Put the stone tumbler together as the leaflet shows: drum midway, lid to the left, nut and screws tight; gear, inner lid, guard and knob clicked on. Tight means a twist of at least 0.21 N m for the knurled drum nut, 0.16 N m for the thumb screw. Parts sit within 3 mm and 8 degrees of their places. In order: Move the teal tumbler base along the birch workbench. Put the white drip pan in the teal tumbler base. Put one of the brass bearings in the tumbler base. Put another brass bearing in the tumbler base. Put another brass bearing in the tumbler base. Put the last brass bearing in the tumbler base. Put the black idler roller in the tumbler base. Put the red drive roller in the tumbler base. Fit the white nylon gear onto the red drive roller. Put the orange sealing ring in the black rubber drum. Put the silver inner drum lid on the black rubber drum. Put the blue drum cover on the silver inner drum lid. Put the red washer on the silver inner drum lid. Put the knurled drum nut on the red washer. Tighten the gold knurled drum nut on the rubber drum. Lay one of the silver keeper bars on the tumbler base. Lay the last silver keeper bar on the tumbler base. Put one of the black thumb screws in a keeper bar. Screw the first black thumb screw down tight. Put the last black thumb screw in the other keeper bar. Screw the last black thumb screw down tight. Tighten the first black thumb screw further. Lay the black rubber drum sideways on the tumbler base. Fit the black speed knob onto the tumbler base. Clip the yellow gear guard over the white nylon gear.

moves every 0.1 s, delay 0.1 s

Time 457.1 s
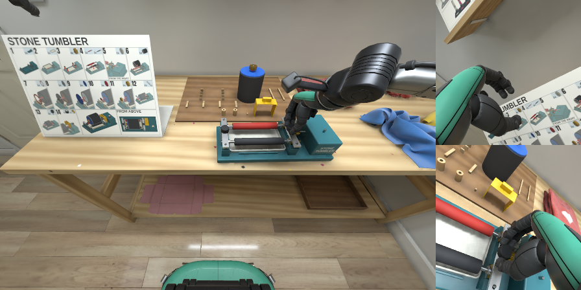C550 R554574331500600499524501597021t515524624i524559626m507562626r490540566l479539559e616516258 L416506344491587548515549414038t515480625i524427625m506427625r490460566l479461559e375516240 E500534

R500500500500540499500t501519495i498492497m499489496r500500497l500500497e475486530
R500500499500521499500t502524492i498489496m499486494
Rt503522493r500500497l501500497
Rt502519494i499492497r500500497
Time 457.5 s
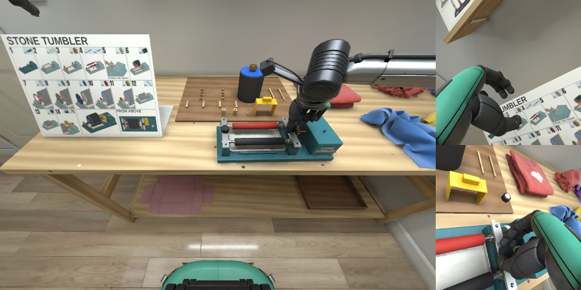C550 R554574331500600500564500577016t515528624i523557625m506561626r490540563l479539557e609513265 L416506344491587548515549414038t515480625i524427625m506427625r490460566l479461559e375516240 E500534

Rt502521494i498491497l501501498
R500499499500502500500t502522493m499486494r500500497l500500498
R500499499499514500500l500500498
R500500499499528500500i498490496r500501497l500500498
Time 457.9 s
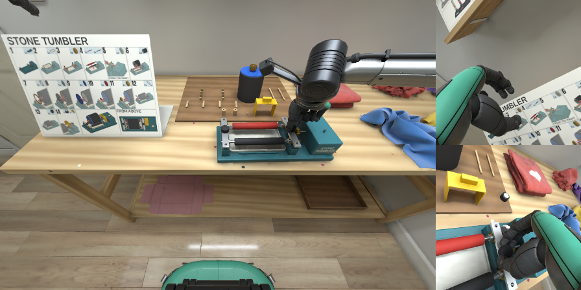C550 R554574331500600500565500576016t515529624i523557625m506561626r490540560l479540554e609512265 L416506344491587548515549414038t515480625i524427625m506427625r490460566l479461559e375516240 E500534

R500500499499535500500t501519494i498491496l500501498e475495523
R500499499500535499500t501521493i498489496
R500499499500523499500r499501499l500501499
Ri499490496l500501499
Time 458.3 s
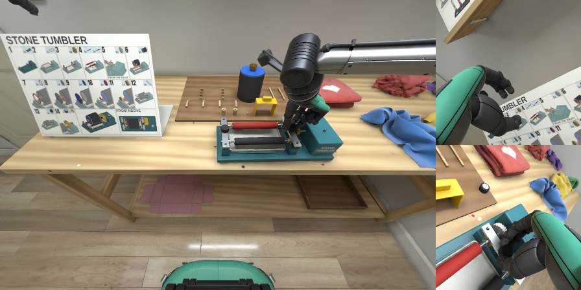C550 R554573331500600499591500542016t516529624i523558625m506561626r491541557l479540552e601511273 L416506343491587548515549414038t515480625i524427625m506427625r490460566l479461559e375516240 E500534

Rm500485493r500501499
Rt501519494i498491497m500486494r500502499
Rt501521493i498490496m500485493
R499499499500498501500t500511497i499495498m500492497r499500500
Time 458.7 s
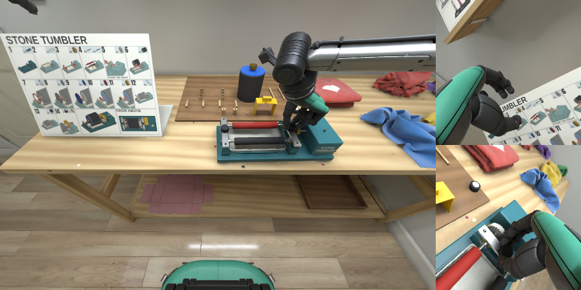C550 R554573331501600499594499534016t516529624i524557625m506561626r490542556l478541551e599511274 L416506343491587548514549414038t515480625i524427625m506427625r490460566l479461559e375516240 E500534

R499500499500494501500t499500500i501500500m499500500r500499500
R499500499500481501500t500499500i500501500m499501500
R499500499500463500500t500498500i500501500m499501500e524502478
R499500499500450500500t500498500i499501500m500501500
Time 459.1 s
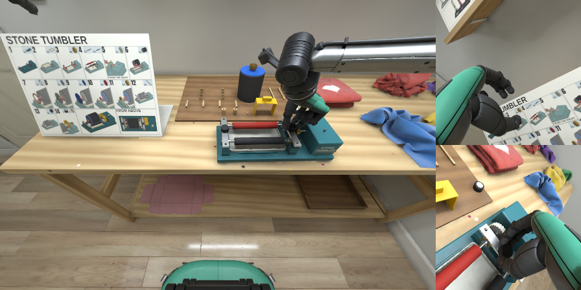C550 R554573331500600499587500550019t516527624i524559625m506563626r490542556l478541551e604511270 L416506343491587548515549414038t515480625i524427625m506427625r490460566l479461559e375516240 E500534

R500499499500445501500t499497500i500502500m500502500e535509461
R500500500501445501500t499494500i500510500m500509499r500499502l501498502
R500500500501445501500t499497500i500510500m500508499r500499506l500498505
R500499500501456501500t500499500m500505499r500499505l500499504
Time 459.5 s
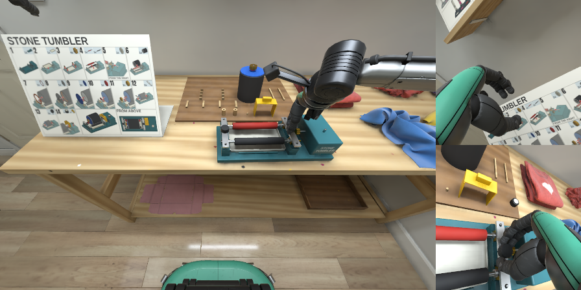C550 R554574331501600499530501595030t515523624i524566625m506569626r490541557l479540552e617517255 L416506344491587548514549414038t515480625i524427625m506427625r490460566l479461559e375516240 E500534

R500499500501476501500m501500500l500500503
Ri500502500r500500502
Rr500500502l500500502
Ri500499500r500500502
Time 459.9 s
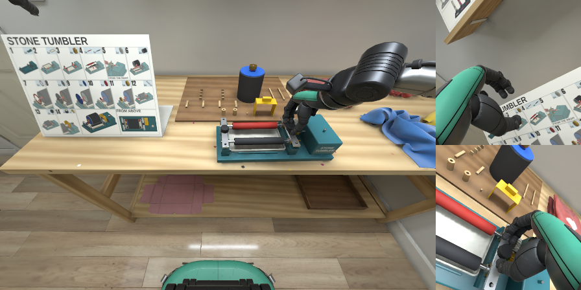C550 R554574331501600499500501600033t515523624i524571625m507570626r490540562l478540556e620519251 L416506343491587548515549414038t515480625i524427625m506427625r490460566l479461559e375516240 E500534

Ri500499500r500500502l500500502
Rr500500502
R501500500r500500502l501500502
R501500499
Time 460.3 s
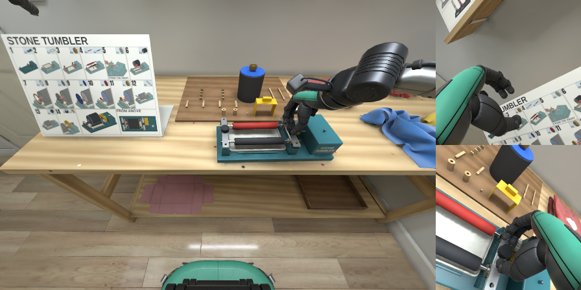C550 R554574331500600499500501600033t515523624i524570625m507570626r490540564l478539558e620519251 L416506343491587548515549414038t515480625i524427625m506427625r490460566l479461559e375516240 E500534

R501500499
hold
hold
R500500500500480500500t500501500i500499500m500498499
